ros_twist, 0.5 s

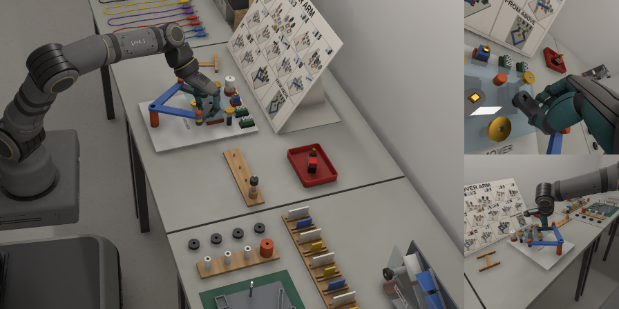R 524 53 72, -5 -7 -100, 83 -56 0, 12, tips 12 26 104, 21 50 106, 3 51 105. Camera 353 -1159 1134, 14 69 -71, 99 -16 4

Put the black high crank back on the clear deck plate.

twist: {linear: {x: 0.003, y: 0.000, z: -0.007}, angular: {x: 0.00, y: 0.00, z: 0.00}}
gripper: {position: 0.000}
thumb: {thumb_x: 0.000, thumb_y: 0.000, thumb_z: 0.000}
index: {index_x: 0.002, index_y: 0.009, index_z: 0.008}
middle: {middle_x: 0.000, middle_y: 0.000, middle_z: 0.000}
